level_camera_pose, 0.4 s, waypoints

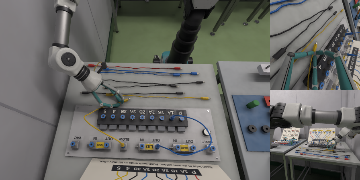R -81 635 242, 58 78 -24, 19 -41 -89, 10, tips 0 -12 199, 10 5 199, -11 5 200. Base. Camera 654, -1 90 43, 100 1 0
R480659310558578476519459411010t500500500i500500500m500500500 B500500500

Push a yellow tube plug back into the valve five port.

R480659310556579474511462408010t500501499m499500500
